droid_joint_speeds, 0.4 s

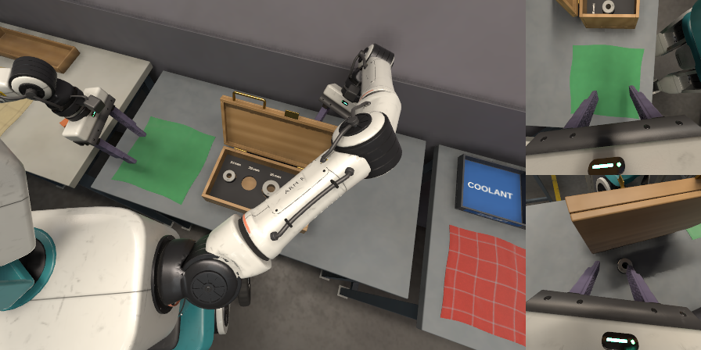R joints -58 124 19 54 -33 100 25, 373 -504 75, -38 42 -82, 74 67 0, 64. L joints 105 28 -96 107 -70 74 -26, 391 16 120, -5 -25 -97, -98 22 0, 74. Torso joints 329. Base. Camera 40 -325 725, 36 -1 -93, -8 -100 -1

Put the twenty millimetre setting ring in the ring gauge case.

[-0.01, 0.08, 0.03, 0.22, 0.07, -0.19, 0.19, 0.42, 0.00, 0.00, 0.00, 0.01, 0.00, 0.00, 0.01, 0.42, 0.000, 0.000, 0.000, 0.000]
